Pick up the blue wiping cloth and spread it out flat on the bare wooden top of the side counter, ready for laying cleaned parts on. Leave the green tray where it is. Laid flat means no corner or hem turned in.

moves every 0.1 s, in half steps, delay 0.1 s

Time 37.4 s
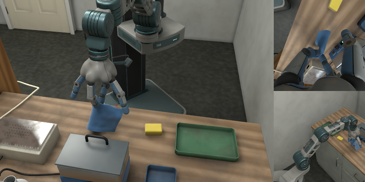C539 R466644406492598483460481410001t500490658i597500656m500510658r403500656e495579486

hold
hold
hold
hold
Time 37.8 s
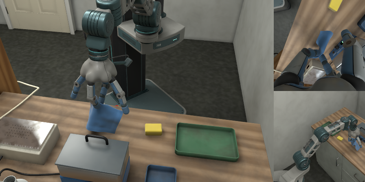C539 R466644406492598483460481410001t500490658i597500656m500510658r403500656e495579486

hold
hold
hold
hold
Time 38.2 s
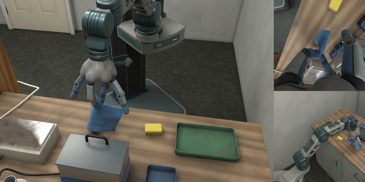C539 R466644406492598483460481410001t500490658i597500656m500510658r403500656e495579486

hold
hold
hold
hold
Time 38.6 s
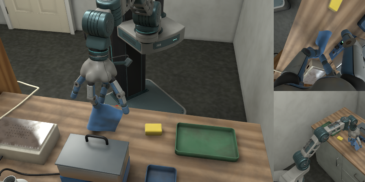C539 R466644406492598483460481410001t500490658i597500656m500510658r403500656e495579486

hold
hold
hold
hold
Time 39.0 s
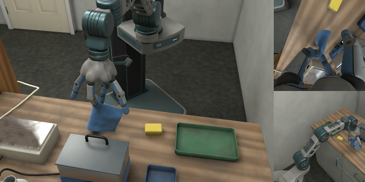C539 R466644406492598483460481410001t500490658i597500656m500510658r403500656e495579486

hold
hold
hold
R501500496500498500500
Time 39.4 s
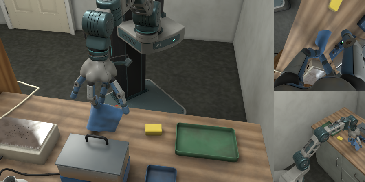C539 R466644406492598483460481410001t500490658i597500656m500510658r403500656e495579486

R497494483496492501500
R491488468493486503500
R487486455491482503500
R488494451491482503500
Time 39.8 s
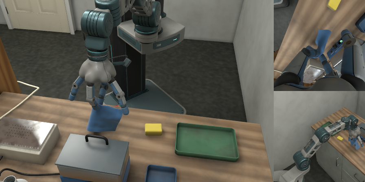C539 R465642402492598479467478408001t500491658i597500656m500510658r403500656e492584482

R491522468496482499500
R497550493504482499500
R501564520515488496500
R508564540523496494500
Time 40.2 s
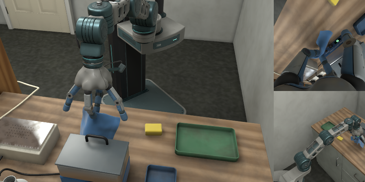C539 R463648397495598479479479405001t500491658i597500656m500510658r403500656e488591479

R512560561528500492500
R516556576527500494500
R519540580519500497500
R518528574
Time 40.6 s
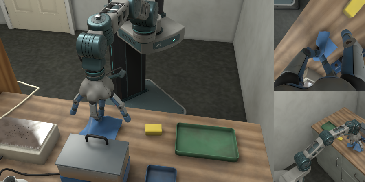C539 R466661411500600497479497402001t500490658i597500656m500510658r403500656e491586481

R514518565504500499500
R510514548
R505520519
R501530496
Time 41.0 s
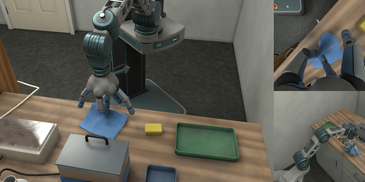C539 R469665423500600500479500402001t500490658i597500656m500510658r403500656e493578487

R495536483
R495532479
R498520488
hold
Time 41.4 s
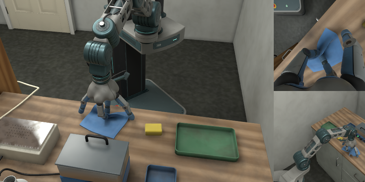C539 R468672420500600500479500402001t500490658i597500656m500510658r403500656e492583483

R500502498
hold
hold
R500502500
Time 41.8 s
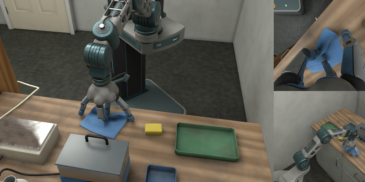C539 R468672419500600500479500402001t500490658i597500656m500510658r403500656e492583483

R500500500t500522486m500469478
Rt500512491i507500497m500480486r493500497
Rt500493497i518500490m500503495r482500490
Rt500483499i516500490m500519499r484500490
Rt500479500i514500490m500522500r486500490
Rt500481502i511500492m500520502r489500492
Rt500492501i511500491m500509501r489500491
